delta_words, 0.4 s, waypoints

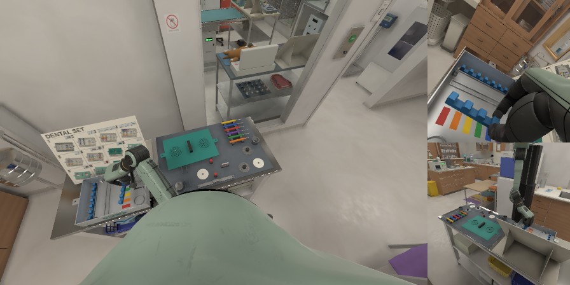R -439 738 274, -11 99 -1, -99 -11 -6, 0, tips 20 43 148, 22 70 150, 8 54 76, -13 52 67. Base. Camera 1699, 0 82 57, 100 0 0

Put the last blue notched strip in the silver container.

R left 92 down 11 near 34 tipnear 1 ccw 10 tipleft 2 close 1t502512496i502488495m500499501r500500500
